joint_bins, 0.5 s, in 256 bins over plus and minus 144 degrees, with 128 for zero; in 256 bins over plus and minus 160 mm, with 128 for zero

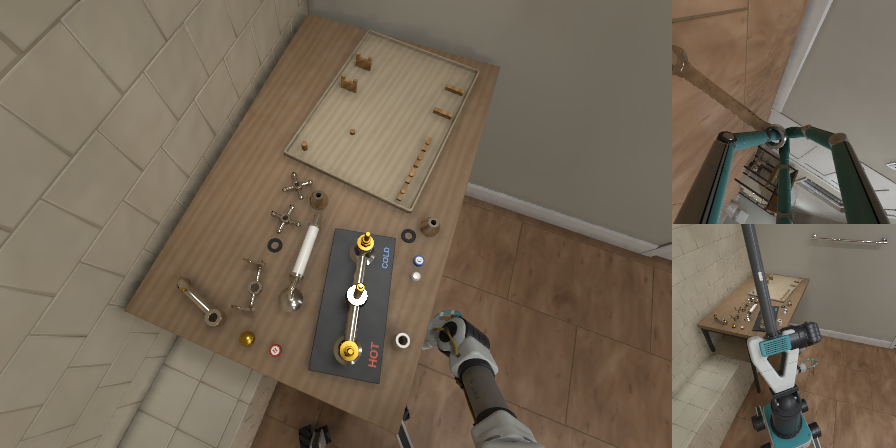R joints 74 22 -130 58 -150 102 -10, 455 -490 213, 20 -96 -19, 4 -18 98, 0, tips 0 -4 199, 5 4 200, -5 4 199. Torso joints 20. Base. Camera 504 -21 1443, 34 -11 -93, -30 -95 0

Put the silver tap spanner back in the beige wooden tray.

137 142 127 143 127 112 126 0 128 128 128 128 128 128 128 128 128 128 128 128 128
